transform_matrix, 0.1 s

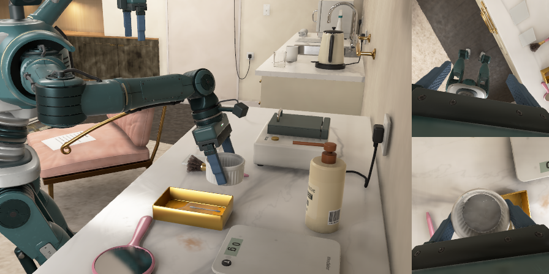R 381 -535 1002, 24 -24 -94, -71 -71 0, 89. L 352 -16 1255, 0 0 -100, 0 -100 0, 110. Camera -92 -1333 1410, 44 84 -33, 89 -46 0
right matrix: 0.665 -0.707 0.242 0.381 -0.666 -0.707 -0.235 -0.535 0.337 -0.005 -0.941 1.002; gripper: 0.089
left matrix: 1.000 0.001 0.001 0.352 0.001 -1.000 -0.001 -0.016 0.001 0.001 -1.000 1.255; gripper: 0.110

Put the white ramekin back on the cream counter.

right matrix: 0.664 -0.706 0.245 0.410 -0.665 -0.708 -0.237 -0.541 0.341 -0.006 -0.940 1.004; gripper: 0.079
left matrix: 1.000 0.001 0.000 0.352 0.001 -1.000 -0.001 -0.015 0.000 0.001 -1.000 1.255
